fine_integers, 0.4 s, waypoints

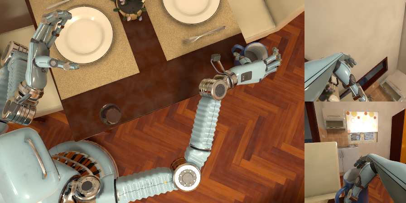R 825 -518 118, 68 18 -71, 42 -89 18, 108, tips 16 23 126, 25 155 127, 7 155 127, -11 156 122, -28 156 103. L 543 -1 410, 52 -84 16, -82 -54 -20, 108, tips 16 -23 126, 25 -155 127, 7 -155 127, -11 -156 122, -28 -156 103. Camera 399 -297 1148, 12 5 -99, 40 -92 0
82506,-51760,11809,-28076,-7329,-11976,10800,1610,2280,12634,2488,15522,12732,651,15514,12729,-1137,15585,12244,-2798,15588,10297,54296,-89,40967,14067,-9859,18495,10800,1609,-2288,12635,2492,-15525,12730,652,-15508,12731,-1135,-15583,12245,-2797,-15570,10314

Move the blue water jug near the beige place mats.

82833,-51699,9991,-28067,-7318,-11988,9491,1614,3293,12790,2485,14236,12739,650,14244,12727,-1136,14308,12245,-2798,14688,10597,54264,-96,40985,14053,-9859,18505,10800,1609,-2288,12635,2492,-15525,12730,652,-15508,12731,-1135,-15583,12245,-2797,-15570,10314
